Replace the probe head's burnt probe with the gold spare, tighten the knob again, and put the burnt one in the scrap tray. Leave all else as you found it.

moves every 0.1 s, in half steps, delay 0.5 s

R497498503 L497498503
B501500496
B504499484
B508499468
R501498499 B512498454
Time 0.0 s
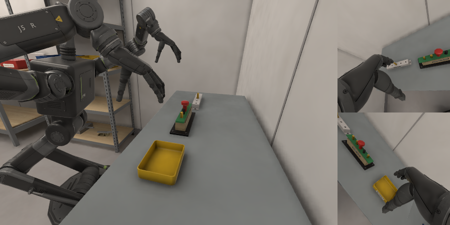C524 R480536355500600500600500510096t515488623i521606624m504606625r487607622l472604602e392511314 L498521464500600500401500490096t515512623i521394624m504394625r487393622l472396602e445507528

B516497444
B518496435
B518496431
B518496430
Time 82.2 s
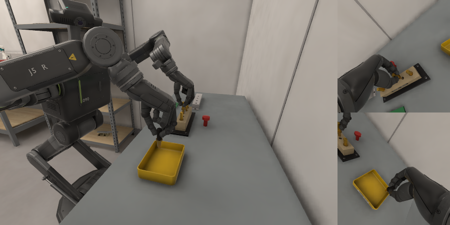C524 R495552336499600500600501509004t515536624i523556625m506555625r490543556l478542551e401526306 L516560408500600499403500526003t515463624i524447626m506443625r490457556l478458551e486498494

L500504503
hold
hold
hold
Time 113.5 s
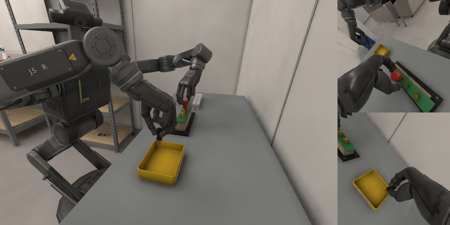C524 R495552336499600500600501509005t515536624i524556625m506555626r490543556l478542551e401526306 L519560416500600499558501581042t515482624i524425625m506425626r490460564l479461558e496529497

L498498504500398500500e480478583
L496496504500390500500
L497496503497392500500e473442553
L497496500497398500500
L499496501497402500500
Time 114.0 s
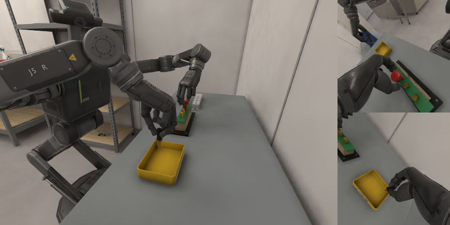C524 R495553336499600500600501509005t515536624i524556625m506555626r490543556l478542551e401526306 L519560416500600500547500589041t515482624i524425625m506425626r490460566l479461560e496529499

L497498500500404500500
L497496500500404500500
L497496500500398500500e497448448
L500496500500390500500
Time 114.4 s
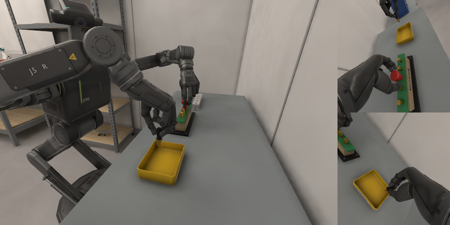C524 R495552336499600500600501509005t515536624i524556625m506555626r490543556l478542551e401527306 L519560416500600500476500597041t515482624i524425625m506425626r490460566l479461560e491522513

L500496500500386500500e499452407
L499498501500382500500
L499498501501382501500e491462387
L499498501501384501500
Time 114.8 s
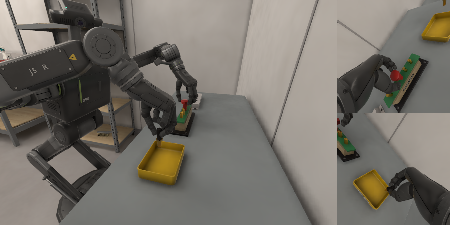C524 R495552336499600500600501509005t515536624i524556625m506555626r490543556l478542551e401527306 L519560416499600500422500562041t515482624i524425625m506425626r490460566l479461560e489512512

L497496503501384501500e489488389
L494500503501384501500
L496500501503386503500e484506399
L497500503503386503500e480508403
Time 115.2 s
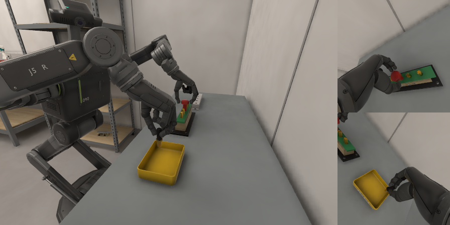C524 R495552336499600500600501509005t515536624i524556625m506555626r490543556l478542551e401526306 L519560416500600498401499489041t515482624i524425625m506425626r490460566l479461560e488503496

L499496501501386501500e478512410
L497498503500388500500t500499500i500501500m500502500e475512419
L497496503500420500500t500493500i500507500m500508500e477506441
L499496501500462500500i500506500m500503499
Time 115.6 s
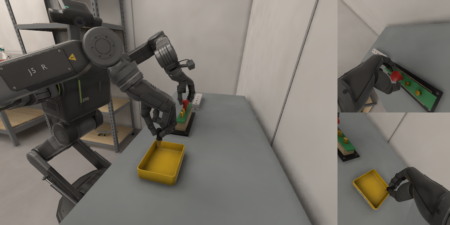C524 R495552336499600500600501509005t515536624i524556625m506555626r490543556l478542551e401526306 L519560416500600499438499422041t515482624i524425625m506425626r490460566l479461560e486500475

L497496503500490500500t501482496i499508498m500508497r500500498l500499499
L497498503500496500500t503466487i498516495m500516493r500500497l501500497
Lt506452475i497525491m499525489
L498498504i497525491r500500497l501499497
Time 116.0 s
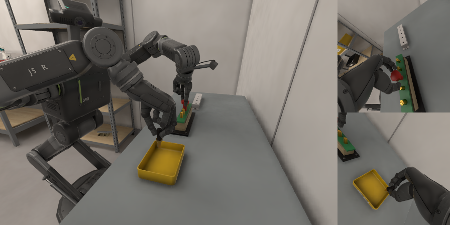C524 R495552336499600500600501509005t515536624i524556625m506555626r490543556l478542551e401526306 L519560416500600500510500401040t515481624i524426625m506426626r490460566l479461560e482502458

L498498504499534499500t506453475i496527490m499525489r500500497l501499497
L498498504497578500500
Ri499496498 L498498504499608499500t506456477i497525491m500523490r500500497l500500498
L498498504500616500500t505459480i498523492m500521491l500500498
